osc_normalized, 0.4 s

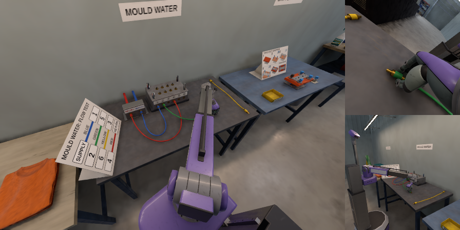R 395 -603 16, -5 -12 -99, -99 17 3, 14, tips 15 31 123, 24 62 123, 6 60 123, -9 32 78, -19 32 71. Base. Camera 18 122 808, 53 -40 -75, -60 -80 0

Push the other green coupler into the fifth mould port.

[-0.001, -0.004, 0.004, 0.000, 0.000, 0.000, 1.00, 0.025, 0.185, -0.099, -0.020, -0.088, -0.031, -0.007, -0.093, -0.052, 0.002, -0.009, -0.028, 0.005, -0.006, -0.032, 0.000, 0.000, 0.000]
